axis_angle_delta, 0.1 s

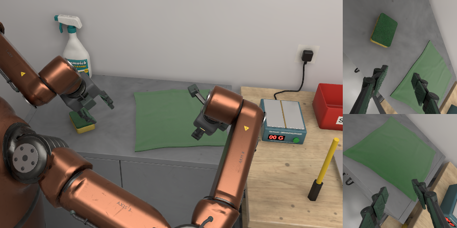R 361 -603 138, 60 12 -79, 73 -49 48, 60. L 389 -276 136, 51 -17 -85, 54 -70 47, 60. Camera -507 -577 897, 77 6 -64, 10 -99 2

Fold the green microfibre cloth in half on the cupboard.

right position: 1.6 -3.6 -2.0; rotation: 0.67 -0.20 -0.72 21.6
left position: -2.1 -4.7 -1.8; rotation: 0.45 -0.40 -0.80 25.0
